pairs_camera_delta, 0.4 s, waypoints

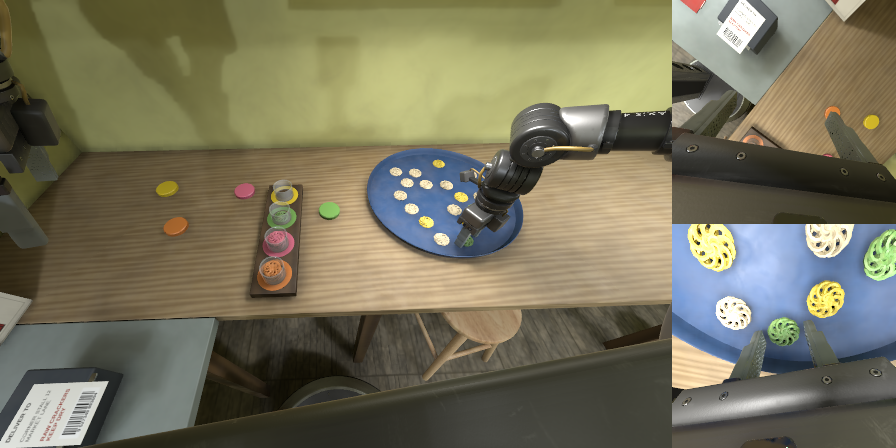R 332 33 642, 0 63 78, 83 -43 35, 48. L -352 -28 299, -26 71 65, -50 -68 54, 110. Base. Head -9 52. Camera 545, 0 -62 -78

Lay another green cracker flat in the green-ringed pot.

R: position x=+0 y=+1 z=+2 rotation rx=+0.4 ry=+0.1 rz=+0.1 grip=-12 | L: position x=-1 y=+0 z=+1 rotation rx=+0.1 ry=+0.0 rz=-0.1 | base forward=+0 left=+0 turn_left=+0.0
